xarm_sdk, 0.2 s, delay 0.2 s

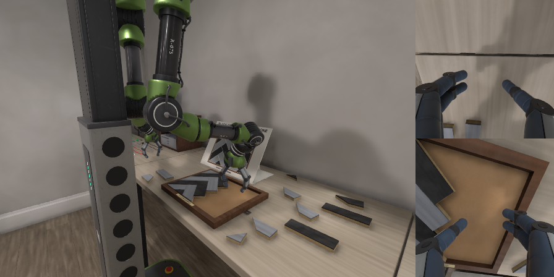R 305 -219 864, 1 -2 -100, 35 -94 2, 60, tips 0 -39 145, 12 38 147, -12 38 146. L 227 445 860, -3 0 -100, 100 -6 -3, 59, tips 0 39 146, 12 -38 146, -12 -38 146. Base. Camera -252 -744 1235, 61 77 -21, 78 -62 -1
right.set_servo_cartesian([305.5, -218.5, 864.0, 178.6, 0.0, 20.5])
right.set_gripper_position(403)
right.move_thumb(0.0, -38.8, 145.3)
right.move_index(11.5, 38.0, 146.7)
right.move_middle(-11.5, 38.2, 146.4)
left.set_servo_cartesian([226.9, 445.0, 860.4, -178.2, 0.2, 86.5])
left.set_gripper_position(400)
left.move_thumb(0.0, 38.8, 146.0)
left.move_index(11.5, -37.6, 146.5)
left.move_middle(-11.5, -37.6, 146.5)
base.move(0.0, 0.0, 0.0)

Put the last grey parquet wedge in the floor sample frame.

right.set_servo_cartesian([253.5, -295.2, 863.0, 177.9, 0.1, 1.6])
right.move_thumb(0.0, -38.4, 145.3)
right.move_index(11.5, 37.7, 146.7)
right.move_middle(-11.5, 37.5, 146.9)
left.set_servo_cartesian([227.0, 445.0, 860.4, -178.2, 0.2, 86.5])
left.set_gripper_position(401)
left.move_thumb(0.0, 38.6, 146.0)
base.move(-0.1, 0.1, 0.0)
